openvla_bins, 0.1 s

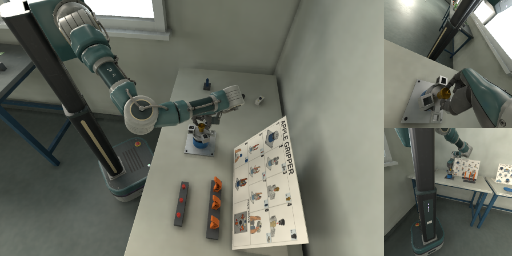R 42 -12 914, 1 61 79, -90 -34 27, 17, tips 15 24 124, 15 69 125, 6 43 74, -10 40 66, -22 39 60. Base. Camera 1653, -1 -61 -79

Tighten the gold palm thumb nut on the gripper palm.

128 128 128 128 139 142 31 128 129 128 128 128 128 128 128 128 128 128 128 128 128 128 128 128 128
